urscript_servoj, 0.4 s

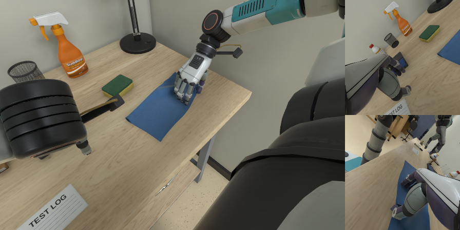R joints -48 99 18 92 141 -64 -110, 351 -422 16, 0 5 -100, -4 100 5, 61, tips 15 9 121, 21 85 123, 4 85 123, -12 85 119, -28 87 105. L joints 84 16 -94 126 45 -101 105, 387 -64 102, 0 0 -100, -100 3 0, 40, tips 15 -20 122, 21 -75 123, 4 -75 123, -13 -76 120, -28 -77 107. Torso joints 453. Camera 92 -55 456, 44 -45 -78, -72 -69 0
servoj([-0.8340, 1.7321, 0.3134, 1.6077, 2.4692, -1.1091, -1.9172]) # right
rq_move(88) # right
set_thumb([0.015, 0.009, 0.121]) # right
set_index([0.021, 0.085, 0.123]) # right
set_middle([0.004, 0.085, 0.123]) # right
set_ring([-0.012, 0.085, 0.119]) # right
set_little([-0.028, 0.087, 0.105]) # right
servoj([1.4615, 0.2775, -1.6326, 2.2027, 0.7800, -1.7681, 1.8389]) # left
rq_move(146) # left
set_thumb([0.015, -0.020, 0.122]) # left
set_index([0.021, -0.075, 0.123]) # left
set_middle([0.004, -0.075, 0.123]) # left
set_ring([-0.013, -0.076, 0.120]) # left
set_little([-0.028, -0.077, 0.107]) # left
set_torso([0.453])

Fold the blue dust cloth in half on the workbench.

servoj([-0.8274, 1.7371, 0.3030, 1.6245, 2.4391, -1.0848, -1.8927]) # right
rq_move(87) # right
servoj([1.4616, 0.2766, -1.6325, 2.2007, 0.7804, -1.7675, 1.8379]) # left
rq_move(145) # left
set_thumb([0.015, -0.021, 0.122]) # left
set_index([0.021, -0.075, 0.122]) # left
set_middle([0.004, -0.074, 0.123]) # left
set_ring([-0.013, -0.075, 0.120]) # left
set_little([-0.027, -0.076, 0.107]) # left
